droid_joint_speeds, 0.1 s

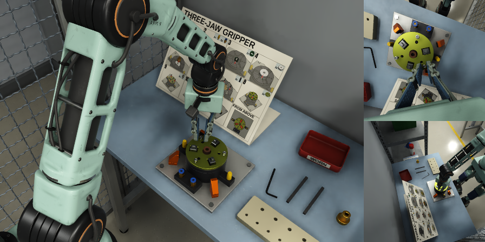R joints -16 29 -10 109 7 43 150, 487 71 106, 0 0 -100, -55 84 0, 16. Torso joints 405. Base. Camera -28 -317 867, 50 45 -74, 67 -74 1

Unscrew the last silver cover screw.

[0.00, 0.00, 0.00, 0.00, -0.01, 0.00, 0.01, 0.88, 0.000, 0.000, 0.000, 0.00]
